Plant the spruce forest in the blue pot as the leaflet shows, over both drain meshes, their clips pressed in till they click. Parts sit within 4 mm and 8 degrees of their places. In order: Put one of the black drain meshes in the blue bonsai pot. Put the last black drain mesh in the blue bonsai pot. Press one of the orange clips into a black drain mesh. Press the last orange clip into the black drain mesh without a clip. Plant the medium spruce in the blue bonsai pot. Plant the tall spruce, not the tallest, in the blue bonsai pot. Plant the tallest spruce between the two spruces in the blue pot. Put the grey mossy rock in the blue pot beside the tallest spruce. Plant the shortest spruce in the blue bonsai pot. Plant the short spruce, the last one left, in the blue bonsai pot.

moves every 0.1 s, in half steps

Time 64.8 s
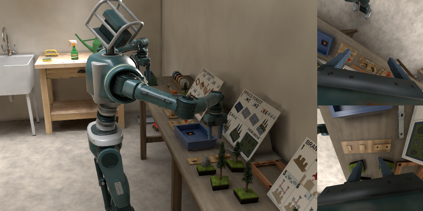C520 R572686649502600495593500537046e526622592 L475642782500600500445500583110e413608818

R535476398497494499500
R536476395497494499500
R534476399496494498500
R534474399496494498500
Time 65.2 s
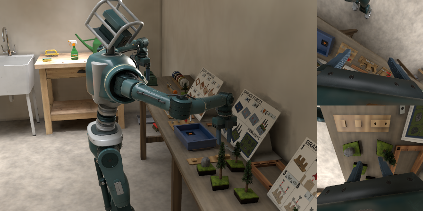C520 R579681628503600494591500542046e520619583 L475642782500600500445500583110e413608818

R533474397496492498500
R532474396497492499500
R529476395496494498500
R527474396496494498500e482484481
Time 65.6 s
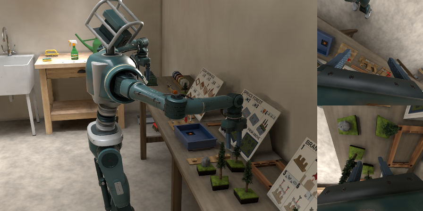C520 R585676606505600492589500546046e515616577 L475642782500600500445500583110e413608818

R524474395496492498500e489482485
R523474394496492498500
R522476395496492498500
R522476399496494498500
